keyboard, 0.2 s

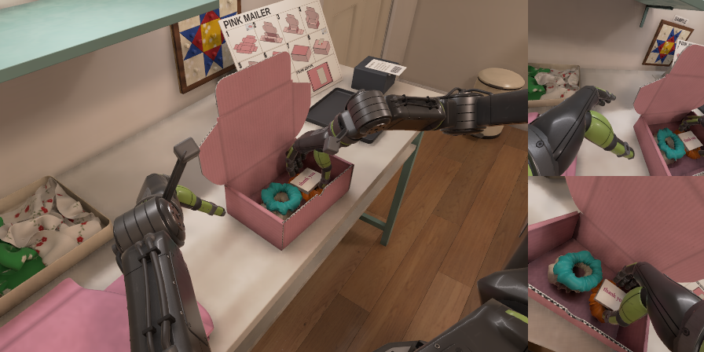R 100 550 660, 0 100 0, -80 0 60, 60, tips 15 9 125, 21 84 125, 4 85 125, -13 85 122, -28 87 109. L -120 450 486, 45 66 60, 80 0 -60, 96, tips 15 12 123, 21 -104 125, 4 -106 125, -13 -106 122, -28 -104 102. Base. Camera 596, 0 64 77, 100 0 0

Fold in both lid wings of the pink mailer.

R> a1 r8
